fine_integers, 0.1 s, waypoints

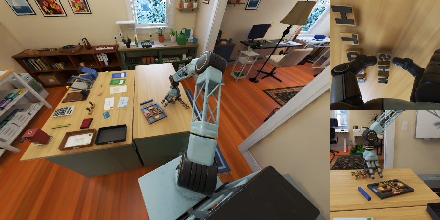R 759 -317 29, 0 0 -100, -5 100 0, 38, tips 0 -32 158, 30 125 157, 0 30 160, -30 124 157. Camera 11 167 846, 60 -31 -74, -45 -89 0
75893,-31679,2922,-827,31382,-29,3844,0,-3217,15767,3034,12477,15697,0,2957,15999,-3034,12427,15723

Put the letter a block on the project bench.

76119,-31234,4422,-830,31389,-32,3835,0,-3217,15768,3034,12317,15817,0,2852,15986,-3034,12354,15795
